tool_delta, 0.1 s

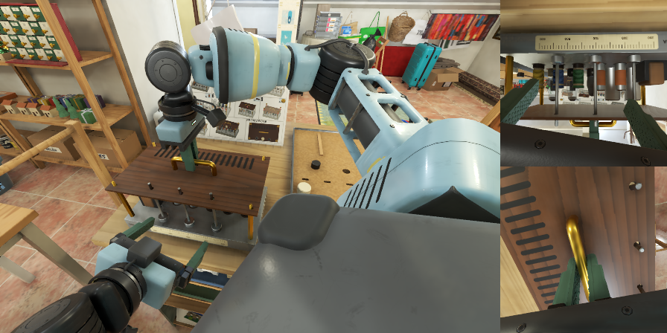R -135 304 376, 0 100 0, -21 0 -98, 11. L -146 366 225, 21 45 87, -92 -20 33, 110. Base. Head -55 40. Camera 1321, 0 64 77, 100 0 0

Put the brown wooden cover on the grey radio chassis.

R501500504500500500489 L500500500 B500500500 E500500
